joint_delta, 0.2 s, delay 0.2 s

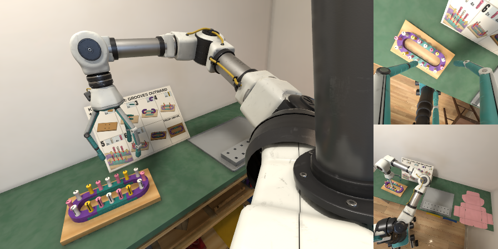R joints -49 140 77 98 -67 94 -4, 527 -120 987, 0 0 -100, -51 -86 0, 109, tips 0 -61 200, 53 30 200, -53 31 200. Torso joints 206. Base. Camera 101 158 1271, 49 -76 -44, -87 -49 -11

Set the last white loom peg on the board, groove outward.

done
